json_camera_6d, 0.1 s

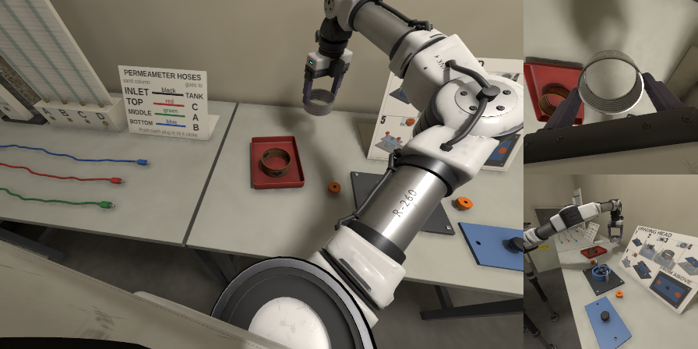R 178 -239 611, 1 61 79, 91 -32 24, 89. Base. Camera 490, 0 -62 -78
{"arm": {"position": [0.178, -0.239, 0.611], "rotation": [-0.404, -0.722, 0.562, 0.915, -0.322, 0.244], "gripper": 0.089}, "base": [0.000, 0.000, 0.000]}

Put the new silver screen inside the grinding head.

{"arm": {"position": [0.204, -0.199, 0.583], "rotation": [-0.535, -0.662, 0.525, 0.845, -0.422, 0.328], "gripper": 0.079}, "base": [0.000, 0.000, 0.000]}
